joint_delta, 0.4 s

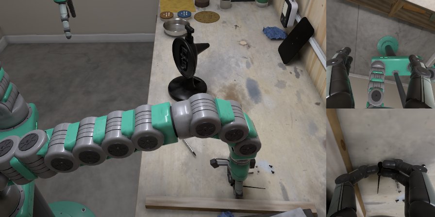R joints 13 24 -1 1 0 34 -86, 816 -381 -1, 2 -1 -100, 27 96 0, 5, tips 0 -12 129, 12 11 130, -12 7 130. L joints -9 -1 1 17 -3 38 94, 400 173 357, 0 0 -100, -7 -100 0, 126, tips 0 75 145, 12 -74 147, -12 -74 147. Camera 494 -829 845, 16 70 -69, 97 -25 -4

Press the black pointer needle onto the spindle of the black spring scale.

R499480501531505479503495t500503499i500498500m500498499
